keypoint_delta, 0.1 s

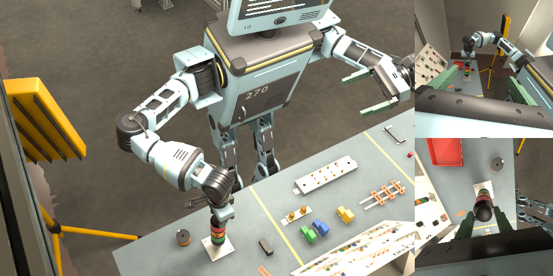R 13 1136 531, 0 100 0, -46 0 89, 44. L 387 805 728, -92 34 -19, -19 1 98, 110. Base. Camera 1376, -1 80 59, 100 2 0

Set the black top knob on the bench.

R500500500482500534518500465 L500500500 B500500500
